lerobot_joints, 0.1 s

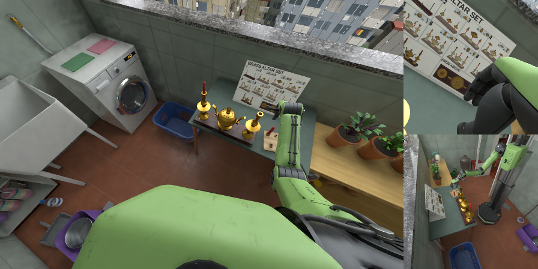R joints 27 15 75 -61 18, 648 -317 265, 10 -6 -99, 93 -34 12, 34, tips 15 22 125, 24 71 126, 7 71 126, -10 41 66. Torso joints 852. Base. Camera 114 11 888, 47 9 -88, 18 -98 0
{"j1.pos": 26.7, "j2.pos": 15.0, "j3.pos": 75.0, "j4.pos": -60.5, "j5.pos": 17.6, "grip.pos": 35, "thumb_x.pos": 14.7, "thumb_y.pos": 22.4, "thumb_z.pos": 124.5, "index_x.pos": 23.6, "index_y.pos": 71.3, "index_z.pos": 125.8, "middle_x.pos": 6.5, "middle_y.pos": 71.5, "middle_z.pos": 125.8, "ring_x.pos": -10.0, "ring_y.pos": 40.6, "ring_z.pos": 66.0, "t1.pos": 851.9, "forward.pos": 0.0, "left.pos": 0.0, "turn_left.pos": 0.0}

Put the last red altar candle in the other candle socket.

{"j1.pos": 26.0, "j2.pos": 16.8, "j3.pos": 67.4, "j4.pos": -52.7, "j5.pos": 21.3, "grip.pos": 35, "thumb_x.pos": 15.0, "thumb_y.pos": 23.1, "thumb_z.pos": 124.5, "index_x.pos": 23.6, "index_y.pos": 71.3, "index_z.pos": 125.7, "middle_x.pos": 6.5, "middle_y.pos": 71.6, "middle_z.pos": 125.9, "ring_x.pos": -10.1, "ring_y.pos": 40.7, "ring_z.pos": 65.5, "t1.pos": 851.9, "forward.pos": 0.0, "left.pos": 0.0, "turn_left.pos": 0.0}
